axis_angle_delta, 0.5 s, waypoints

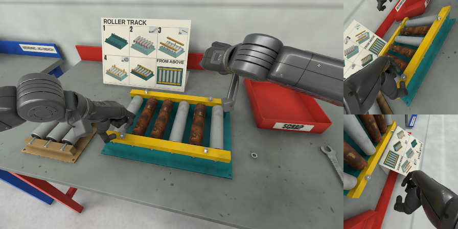R 654 -31 188, 76 -30 -57, 37 93 1, 17, tips 17 25 106, 17 70 107, 6 43 74, -10 40 66, -21 39 60. L 422 241 80, 0 0 -100, -86 52 0, 17, tips 17 -25 106, 17 -70 107, 6 -44 74, -10 -40 66, -21 -39 60. Base. Camera 162 19 457, 69 16 -71, 20 -98 -3

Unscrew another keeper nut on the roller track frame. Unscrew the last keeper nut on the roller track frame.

right position: -3.6 -2.4 -2.3; rotation: 0.56 0.63 -0.53 48.0; gripper: 1.7; thumb: 0.0 0.0 0.0; index: 0.0 0.0 0.1; middle: -0.1 0.0 0.0; ring: 0.0 0.0 0.0; little: 0.1 0.0 0.0
left gripper: 1.8; thumb: 0.0 0.0 0.0; index: 0.0 0.0 0.0; middle: 0.0 0.0 -0.1; ring: 0.0 0.0 0.0; little: 0.0 -0.1 -0.1
